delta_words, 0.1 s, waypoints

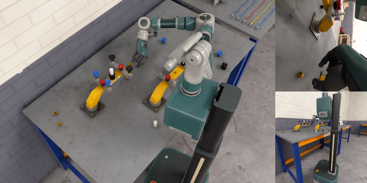R -31 1193 1044, -58 76 -29, 46 2 -89, 18, tips 15 23 124, 16 68 125, 6 43 74, -10 40 65, -21 39 59. Base. Camera 2155, -1 82 58, 100 2 0

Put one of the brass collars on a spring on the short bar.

R left 10 down 40 near 10 tipnear 5 ccw 4 tipleft 9 close 1t499501500i500500500m500500500r500500500l500500500 B500500500
